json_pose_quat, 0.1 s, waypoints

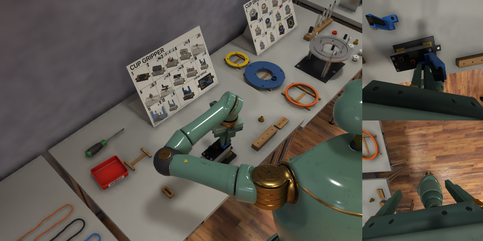R 330 -360 233, -1 0 -100, -77 -64 0, 110. L 397 235 125, 0 0 -100, 7 -100 0, 7. Base. Camera -325 598 1184, 62 -17 -76, -26 -97 0
{"right": {"position": [0.330, -0.360, 0.233], "rotation": [0.000, 0.907, -0.422, -0.003], "gripper": 0.110}, "left": {"position": [0.397, 0.235, 0.125], "rotation": [0.001, 0.999, 0.036, -0.002], "gripper": 0.007}, "base": [0.000, 0.000, 0.000]}

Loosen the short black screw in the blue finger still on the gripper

{"left": {"rotation": [0.001, 0.994, -0.112, -0.002], "gripper": 0.012}, "base": [0.000, 0.000, 0.001]}
